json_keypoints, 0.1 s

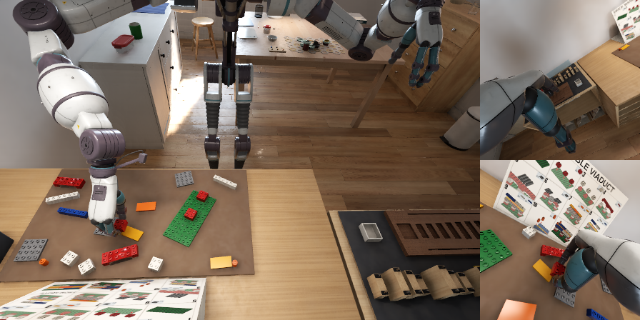R 791 -359 68, 0 -1 -100, 99 -14 0, 13, tips 21 35 153, 23 83 154, 9 55 82. L 454 544 412, 0 0 -100, -100 0 0, 119, tips 21 13 152, 30 -130 154, 6 -130 154. Base. Camera 1140 -51 748, -66 9 -74, 6 100 6
{"right": {"points": [791.4, -357.7, 188.1, 775.0, -357.1, 68.1, 808.0, -361.6, 68.2], "thumb": [21.3, 35.1, 153.2], "index": [23.2, 83.1, 154.4], "middle": [8.9, 54.6, 82.3]}, "left": {"points": [454.2, 544.2, 531.9, 384.8, 544.2, 411.8, 523.8, 544.1, 412.0], "thumb": [21.4, 13.5, 151.9], "index": [29.9, -129.6, 153.6], "middle": [5.7, -130.1, 154.5]}, "base": [0.0, 0.0, 0.000]}

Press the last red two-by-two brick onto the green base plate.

{"right": {"points": [797.2, -321.6, 188.6, 787.8, -322.8, 68.6, 807.7, -320.1, 68.7], "thumb": [22.2, 40.4, 152.2], "index": [23.8, 78.2, 153.4], "middle": [8.8, 54.6, 83.0]}, "left": {"points": [454.6, 544.3, 531.2, 385.1, 544.3, 411.2, 524.1, 544.1, 411.3]}, "base": [0.1, 0.0, 0.000]}
